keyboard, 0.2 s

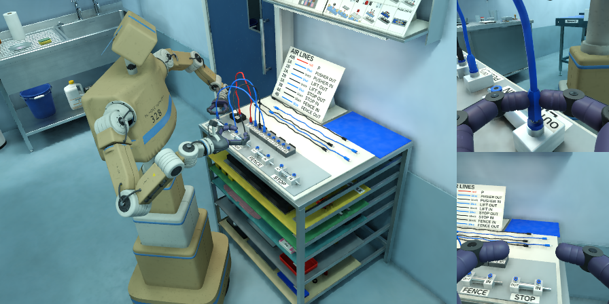R -32 783 1219, 77 9 63, 63 0 -77, 40, tips 0 -29 130, 0 28 131. L -173 1075 1854, -13 5 -99, -99 1 13, 6, tips 0 13 129, 0 -10 129. Base. Camera 1157, -6 58 81, 99 10 0

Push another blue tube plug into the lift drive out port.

L> f4 s1 x6
